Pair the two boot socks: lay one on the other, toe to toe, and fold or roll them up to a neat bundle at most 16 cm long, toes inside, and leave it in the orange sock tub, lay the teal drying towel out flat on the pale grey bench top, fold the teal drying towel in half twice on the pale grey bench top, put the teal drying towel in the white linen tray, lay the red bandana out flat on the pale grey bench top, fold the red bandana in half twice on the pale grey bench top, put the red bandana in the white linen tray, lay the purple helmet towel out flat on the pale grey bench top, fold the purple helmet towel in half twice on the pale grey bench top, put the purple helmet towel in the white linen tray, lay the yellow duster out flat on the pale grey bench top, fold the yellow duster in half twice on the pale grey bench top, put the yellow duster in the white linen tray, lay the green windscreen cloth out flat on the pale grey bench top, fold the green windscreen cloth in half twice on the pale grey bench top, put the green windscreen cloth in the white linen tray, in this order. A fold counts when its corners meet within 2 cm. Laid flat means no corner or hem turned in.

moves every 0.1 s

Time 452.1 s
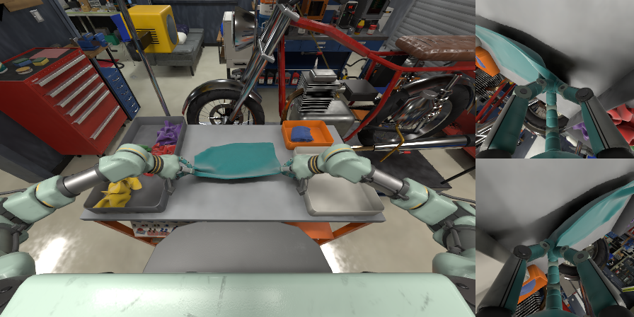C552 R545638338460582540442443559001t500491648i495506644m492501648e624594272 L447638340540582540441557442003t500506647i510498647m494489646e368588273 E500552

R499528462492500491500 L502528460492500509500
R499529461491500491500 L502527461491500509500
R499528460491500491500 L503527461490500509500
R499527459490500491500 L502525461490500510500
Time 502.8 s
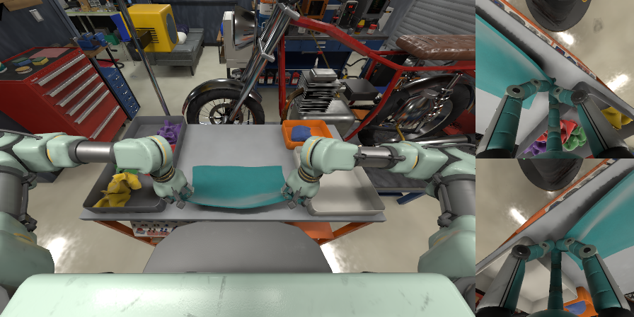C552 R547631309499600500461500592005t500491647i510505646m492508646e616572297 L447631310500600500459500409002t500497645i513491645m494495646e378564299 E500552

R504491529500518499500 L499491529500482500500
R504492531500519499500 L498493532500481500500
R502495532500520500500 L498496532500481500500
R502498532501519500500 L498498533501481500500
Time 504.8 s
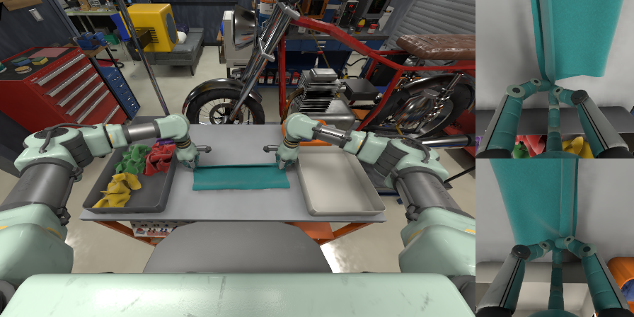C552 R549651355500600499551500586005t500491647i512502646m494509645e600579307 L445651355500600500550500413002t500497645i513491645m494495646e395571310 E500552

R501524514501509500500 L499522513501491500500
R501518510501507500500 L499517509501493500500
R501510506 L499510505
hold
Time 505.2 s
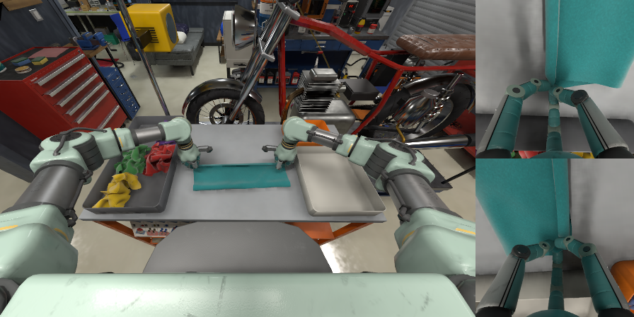C552 R549657359500600500557500582005t500491647i512502646m495509645e596583308 L445657359500600500556500417002t500497645i513491645m494495646e398575311 E500552

hold
hold
R501496495498497500500 L499494495498504500500
R501490490497493500500 L499489491497508500500
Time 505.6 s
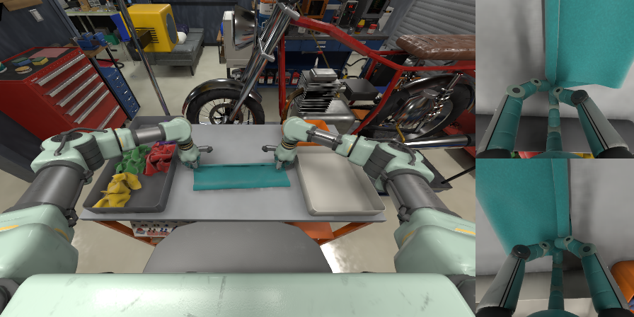C552 R548656359499600500557501583005t500491647i511502646m495509645e596583308 L445657358500600499555499417002t500497645i513491645m494495646e398576311 E500552

R501482483495487501500 L499480485495514499500
R501476477493482501500 L499475480493518499500
R501472472492479502500 L500471476492521498500
R501472470491478502500 L500471473491522498500
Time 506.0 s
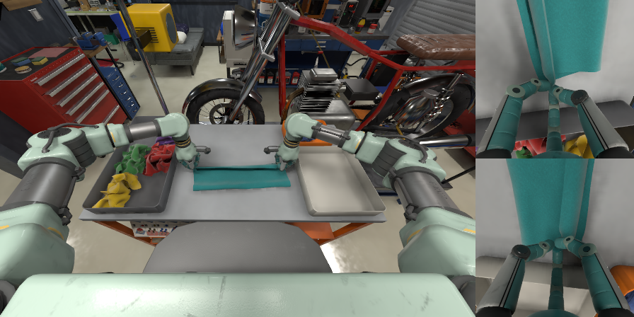C552 R549650351499600492540508591005t500491647i511502646m495509645e599580307 L445649352501600492538492408002t500497645i513491645m494495646e396572310 E500552

R500474469491477502500 L500473472491522498500
R499476469491477502500 L500476471491522498500
R499477468492477502500m530477469 L500478469492522498500e493494496
R500478466494477503500 L500480467494523497500e491496494
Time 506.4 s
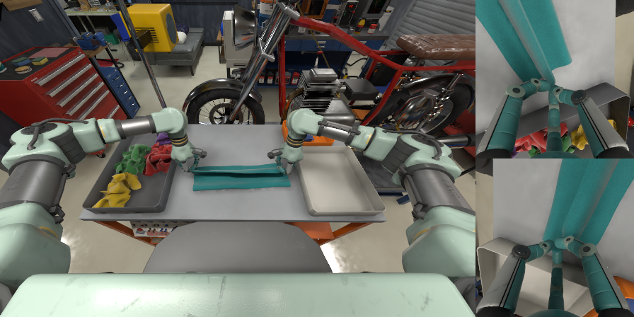C552 R549642341500599483515517597004t500491646i511502646m495509645e602575307 L445642343500599483514483402002t500497645i513491645m494495646e393568309 E500552

R500479465495478504500e512495493 L500480466495522496500
R500481464496478505500 L500482464496522495500
R499483463496478505500 L500483463496522495500
R500485464496478505500 L499485464496522495500
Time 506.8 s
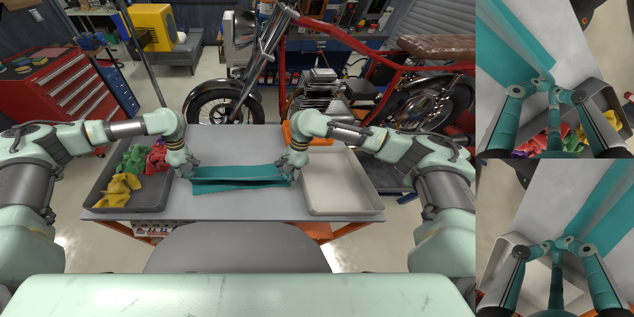C552 R549636330499598479490521597004t500491646i511502646m495508644e607573304 L445636332500598479488479403002t500497645i513491645m493495646e388566306 E500552

R499487465496478505500 L500488465496522495500
R500491467495478505500 L500492467495522495500
R500497471493478505500 L500497470493522494500
R500502475492479506500 L500501474492521494500
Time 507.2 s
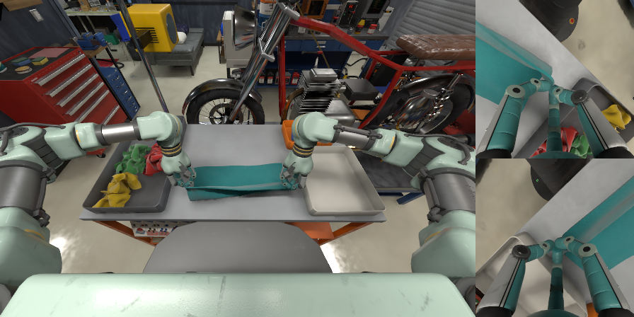C552 R549634320500596473465525590004t500491646i511502646m495508644e610572302 L445634322500596473463475410002t500497645i513491645m493495646e385566304 E500552

R500506481492482505500 L500505480492518495500
R500506486493487504500 L500505485493513496500
R500504492495492503500 L501504491495508498500
hold
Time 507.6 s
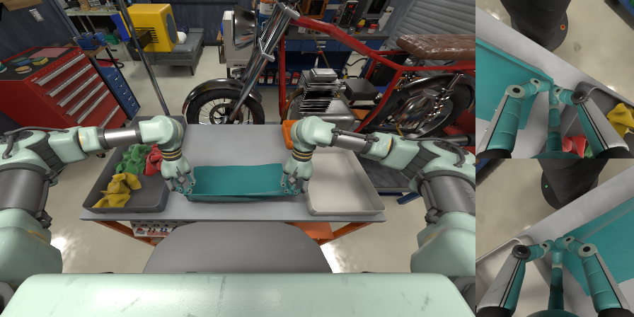C552 R549636316499594466451529582004t500492646i511502646m495508644e610575301 L445636317500594466450470419002t500497645i513491645m493495646e385568303 E500552

hold
hold
hold
hold
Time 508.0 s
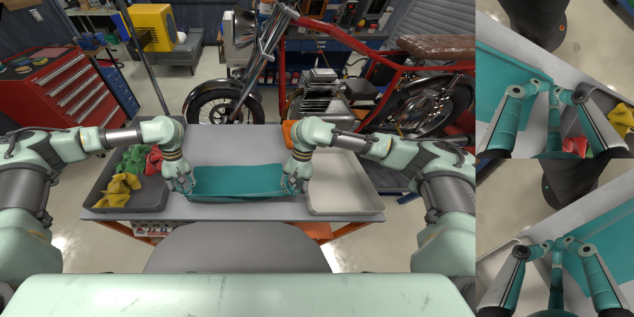C552 R549636315499594465450530582004t500492646i511502646m495508644e610575301 L445636317499594466449470419002t500497645i513491645m493495646e385568304 E500552

hold
hold
R500499504500502499500 L500499504499498500500
R500499511499505498500 L501499509498495502500
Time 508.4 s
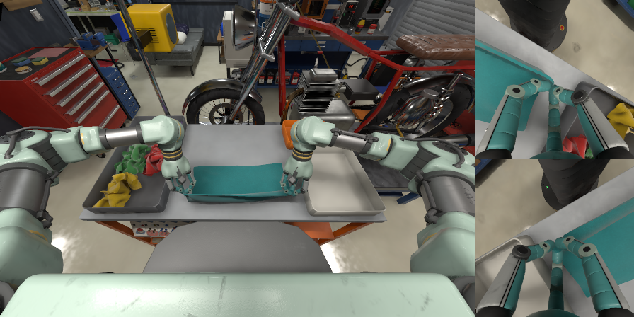C552 R549636316499594465451530582004t500492646i511502646m495508644e610575301 L445636318500594465450470419002t500497645i513491645m493495646e385568304 E500552

R500499520498508496500 L501499517496492503500
R501499526496510495500 L501500522495490505500
R501500530496512495500e480498515 L501501526494488505500
R500502532496513495500 L501501528494487505500
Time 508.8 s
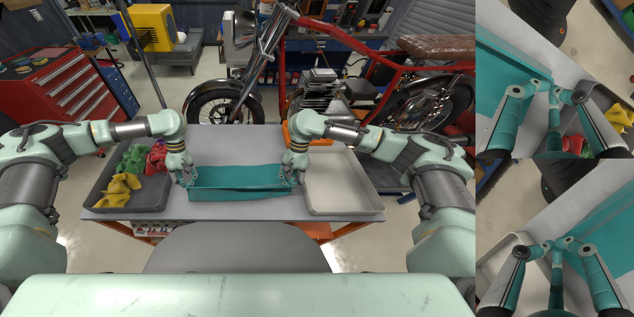C552 R549636325500592461463536586004t500492646i511502646m495508644e606574305 L446637325499591459461462416002t500497645i513491645m493495646e390567307 E500552

R500504532496513495500 L501502528495487506500
R500505531497512494500 L501503527495488506500
R501507530498511495500 L500506526496489505500
R501508529499510495500 L500508525497490505500
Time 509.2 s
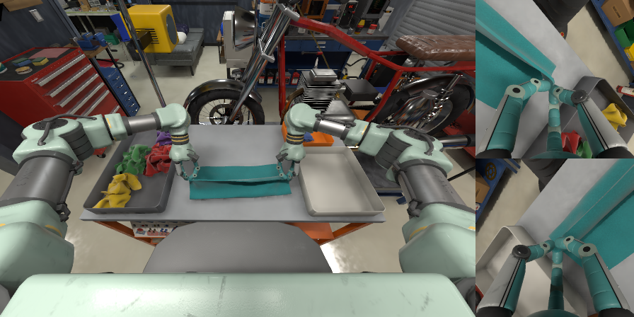C552 R549639334500591458475541588004t500492646i511502646m495508644e598574309 L446639332499589454474456414002t500497645i513491645m493495646e397567312 E500552

R500512529500509496500 L500512525498492504500
R500514527501508496500 L501515524499492504500
R500517526501508496500 L500517522499492504500
R501518525501508496500 L500518521499492504500
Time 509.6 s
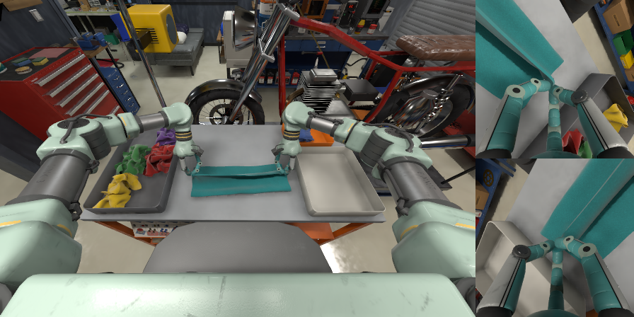C552 R549644344500590457487542590003t500492646i511502646m496508644e591576313 L446644341500588452486452413002t500497645i513491645m493495646e404569315 E500552

R501519524501508496500 L500519520500493504500
R501521523501507497500 L500521519500494504500
R501523520502507497500i463487468m527477472 L500524517500494504500
R501523518502506497500t500526481i467491473 L500524515500494504500
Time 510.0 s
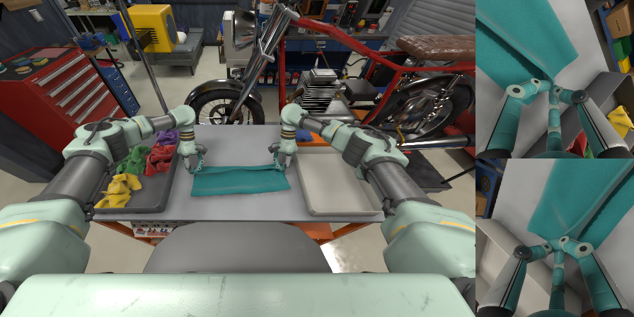C552 R549652352499591458496542591000t500495645i507495643m498510643e582579316 L446651348500587451494451413002t500497645i513491645m493495646e413574318 E500552

R501520513502505497500 L501521511501495503500
R501515509 L501516508501497502500
Ri467491472 L500509503
R500503500
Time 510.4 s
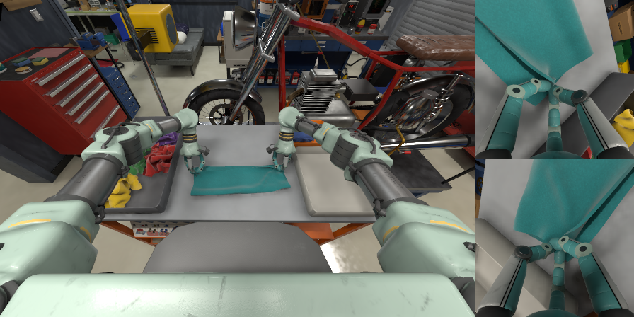C552 R550657355500591459500541591000t500496645i507494643m499511643e576582317 L446657351499587451498451413002t500497645i513491645m493495646e420579319 E500552

hold
hold
hold
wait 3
R500497499
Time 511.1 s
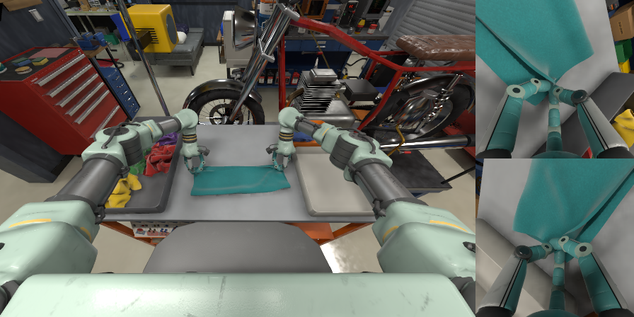C552 R550657355500591459500541591000t500496645i507494643m499511643e575583317 L446657351499587451498451413002t500497645i513491645m493495646e420579319 E500552

hold
hold
hold
L499498503502499500500
L499498508504499500500
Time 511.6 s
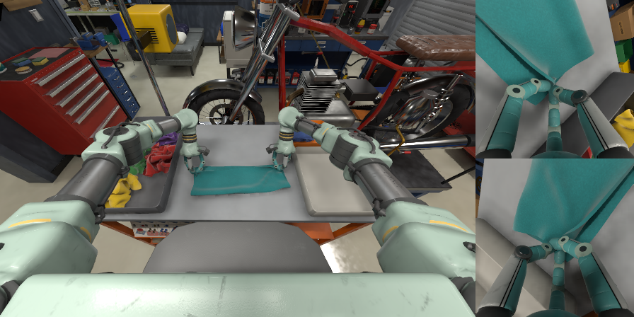C552 R550657356500591459500541591000t500496645i507494643m499511643e575583317 L446657352500588452499452412002t500497645i513491645m493495646e420579319 E500552

L499498513506500500500
L499498513506500500500
L499498509
L500498504503500500500
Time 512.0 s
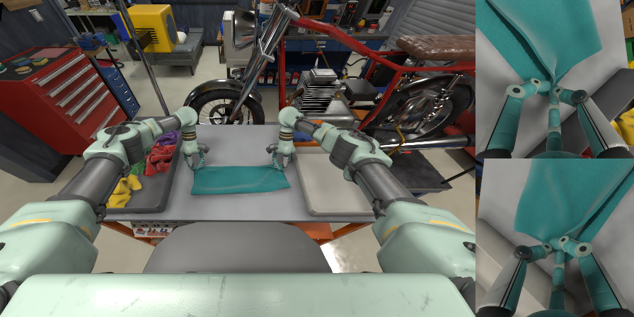C552 R550657356500591459500541591000t500496645i507494643m499511643e575582317 L445657356500590457499457410002t500497645i513491645m493495646e421578319 E500552

hold
L500498498
hold
hold
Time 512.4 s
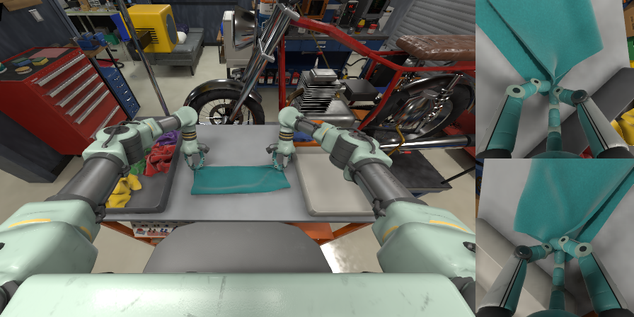C552 R550657356500591459500541591000t500496645i507494643m499511643e575582317 L445657357500591458499458409002t500497645i513491645m493495646e421578319 E500552

Rt500524481i469490473m524476474 Lt500484488i479513485m523515481
Rt500513490i480496485m514482486 Lt500496495i487509492m513509489
Rt500494499i499507499m494494500 Lt500514501i499502499m497500498
Rt500483502i512515504m483501504 Lt500521502i506497502m488494501
Rt500482502i514517504m480501504 Lt500521502i506495502m488492502
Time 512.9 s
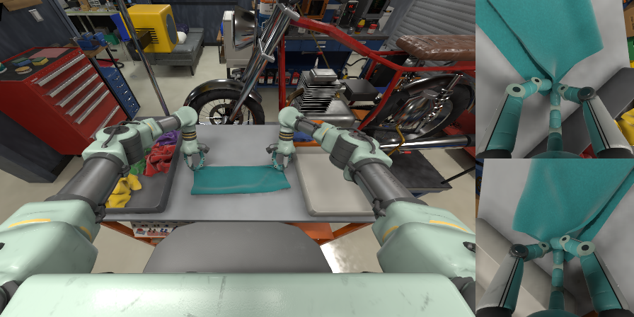C552 R550657356500591459500541591006t500489645i511497643m494509644e575583317 L445657356500591458499458409008t500509645i514493645m490495645e421578319 E500552

Rt500485502i514516504m481503503 Lt500518501i507495502
Rt500495501i507510502m492502502 Lt500507501i503498501
Rt500501500i502505501m499501500 Lt500502500m498499500
Rt500502500i499502501m503500500
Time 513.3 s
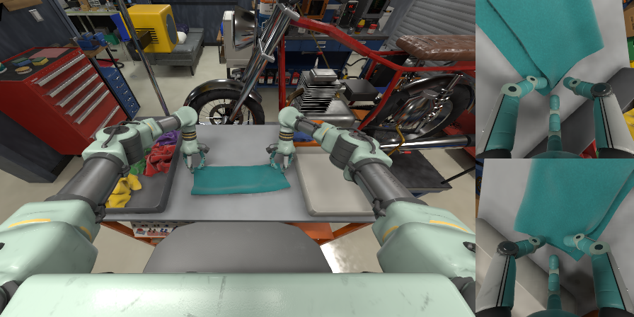C552 R550657356500591459500541591034t500476647i522513647m478511647e575582317 L445657357500591458499458409030t500524647i520489647m481489647e421578319 E500552

Lt500499500
Ri499500500
Ri498500500
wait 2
Ri499500500
hold
R500499497 L500498497
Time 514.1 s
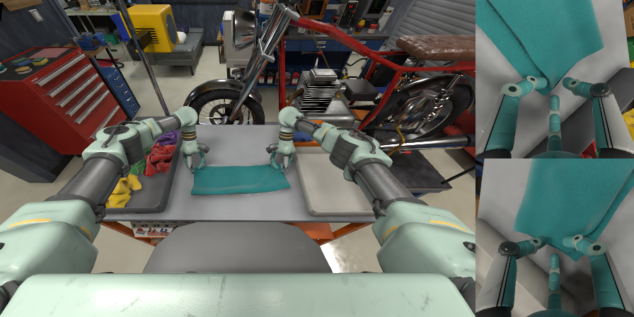C552 R550657356500591459500541591030t500477647i519512647m480511647e575582317 L445657356500591458499458409030t500523647i520489647m480488647e421578319 E500552

hold
hold
hold
R502498501503501500500 L498497501502500500500
R504496505505501500500i500499500 L495496505505500500500
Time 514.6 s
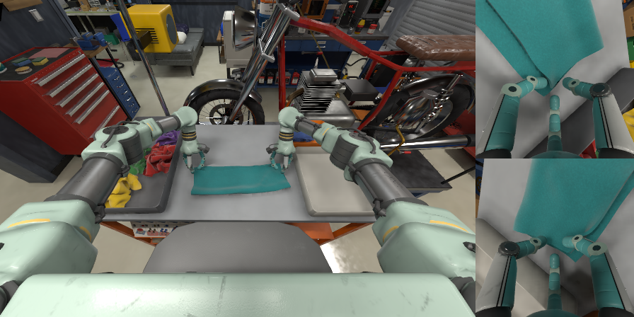C552 R550657356500591460500540591030t500477647i519512647m480511647e576583317 L445657356500591458499458409030t500523647i520489647m480488647e421578319 E500552

R508493510509501500500 L492493509508500500500
R509490513511500500500i501500500 L490490512511500500500
R510486513512500500500 L491486512511500500500
R508482511510500500500 L492482510511500500500
